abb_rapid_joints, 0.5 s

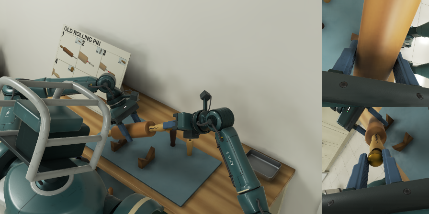R joints 69 50 -41 111 -70 74 -163, 437 -98 1133, 13 81 -57, 71 -48 -52, 24. L joints 94 41 -90 97 -62 67 -47, 463 59 1008, -9 -57 -82, -99 15 0, 54. Torso joints 369. Base. Camera -371 -533 1957, 67 39 -63, 50 -87 -1
T_ROB_R: MoveAbsJ [69.0,49.6,-41.2,111.1,-70.0,74.0,-163.0], vmax, fine, tool0;
T_ROB_R: g_MoveTo 23.7;
T_ROB_L: MoveAbsJ [94.2,40.5,-89.5,96.8,-61.8,67.4,-46.8], vmax, fine, tool0;
T_ROB_L: g_MoveTo 53.6;
Set_torso [369.0];
Set_base [0.0,0.0,0.0];

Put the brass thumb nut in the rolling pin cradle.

T_ROB_R: MoveAbsJ [69.0,50.0,-40.8,111.1,-69.5,74.4,-163.2], vmax, fine, tool0;
T_ROB_R: g_MoveTo 0.0;
T_ROB_L: MoveAbsJ [94.4,40.6,-89.5,96.9,-61.7,67.5,-46.8], vmax, fine, tool0;
T_ROB_L: g_MoveTo 43.7;
Set_base [-0.3,-0.1,0.0];
